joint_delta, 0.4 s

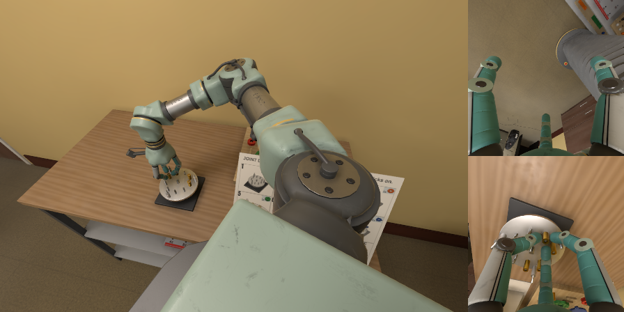R joints 84 50 -106 93 -119 81 -79, 505 -317 85, 0 0 -100, 17 -98 0, 17, tips 0 -17 147, 15 8 147, -14 8 147. L joints 112 60 -74 122 -119 146 -79, 346 292 429, 0 0 -100, 0 -100 0, 142, tips 0 82 147, 71 -41 147, -71 -41 147. Torso joints 488. Base. Head -58 48. Camera 68 -67 672, 35 -57 -74, -85 -53 0

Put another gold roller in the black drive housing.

R546606487616485533492501t500500500i500500500m500500500 L500500501501501500501500 B500500500 E500500
